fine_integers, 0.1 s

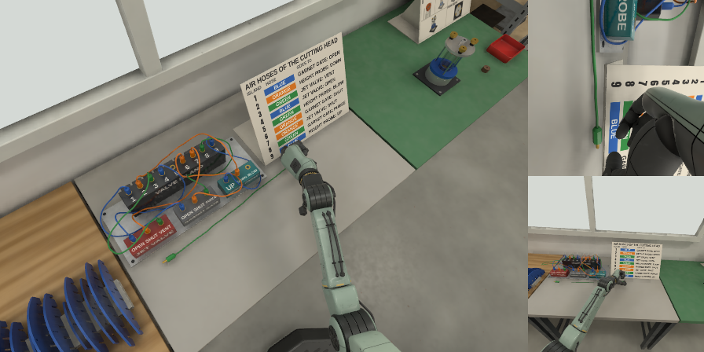R 762 -285 39, 34 -74 -57, 93 37 7, 11, tips 22 35 129, 23 78 131, 8 52 90, -13 48 80. Base. Camera 384 187 948, 36 -30 -88, -52 -85 7
76249,-28508,3900,12913,18343,-5869,1113,2192,3487,12863,2338,7813,13056,799,5207,8952,-1346,4807,7984,0,0,0

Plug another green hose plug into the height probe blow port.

77010,-28425,3813,11505,19102,-5046,1129,2194,3448,12917,2351,7729,13052,794,5211,8872,-1348,4806,7993,1,1,1
